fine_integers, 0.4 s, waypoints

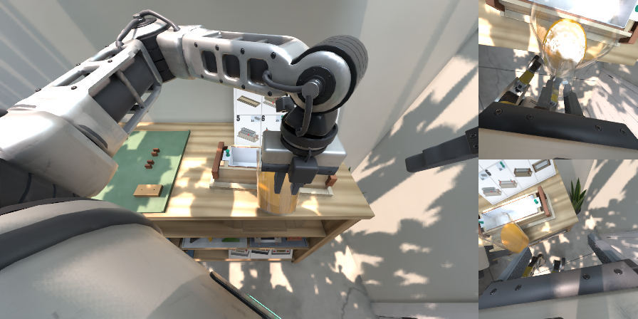R 370 -154 319, 38 14 -91, 35 -94 0, 110. L 304 45 208, 0 -2 -100, 42 -91 2, 22. Base. Head 30 48. Camera 109 40 481, 58 34 -74, 50 -87 0
36971,-15410,31864,-29559,-5291,-6248,11000,30356,4486,20791,30459,6790,-104,2184,0,0,0,5248,8380

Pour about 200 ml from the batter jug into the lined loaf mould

36942,-15415,31876,-29558,-5291,-6253,11000,30354,4491,20966,30472,6791,31,26,0,0,-2,5246,8378
